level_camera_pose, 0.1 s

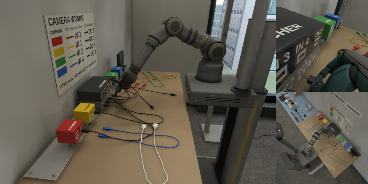R -128 459 987, -49 87 7, 13 -1 99, 2, tips 14 28 104, 13 48 105, 6 38 52. Base. Camera 495, 0 41 91, 100 -1 0
R468615497451587507513499599002t500500500i500500500m500500500 B500500500

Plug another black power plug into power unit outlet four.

R468615497454588511514495599000t501511496i502487495
